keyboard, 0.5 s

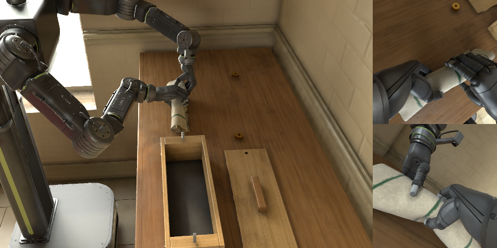R -21 842 1191, 57 80 16, 81 -59 6, 35, tips 13 12 104, 17 62 105, 3 57 105, -11 57 103, -23 55 92. L -34 837 1244, -65 63 -42, -72 -69 6, 17, tips 11 -20 105, 18 -50 106, 3 -49 105, -10 -43 102, -24 -45 92. Base. Camera 893, 0 62 78, 100 0 0

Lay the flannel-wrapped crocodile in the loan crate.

R> x17 index 0 -1 0 middle 0 -1 0 L> z41 thumb -1 33 3 index 1 -34 2 middle 0 -28 1 ring 0 -31 1 little 0 -32 0
